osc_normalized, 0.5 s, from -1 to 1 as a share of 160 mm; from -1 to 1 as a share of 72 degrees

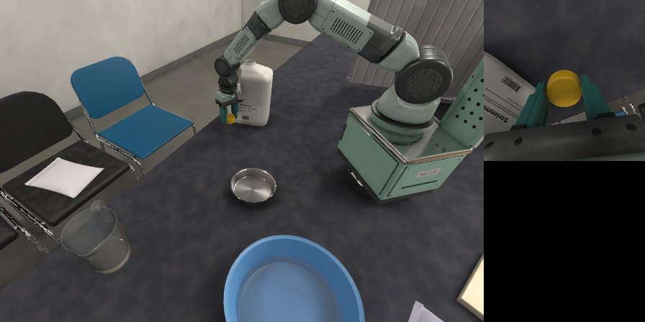R 440 -406 77, 1 0 -100, 88 47 0, 47. Camera 593 459 651, -17 -71 -69, -97 23 0

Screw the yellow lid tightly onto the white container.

[-0.014, 0.010, 0.557, -0.001, 0.000, 0.216, 0.22]
